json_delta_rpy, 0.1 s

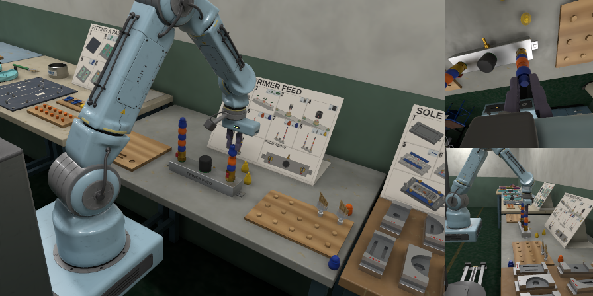R 502 -89 161, 0 0 -100, -1 -100 0, 17. Base. Camera -341 -562 662, 76 45 -47, 54 -84 7

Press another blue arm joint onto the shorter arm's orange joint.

{"arm": {"position": {"x": 0.1, "y": 0.0, "z": -1.0}, "grip": 0.12}}
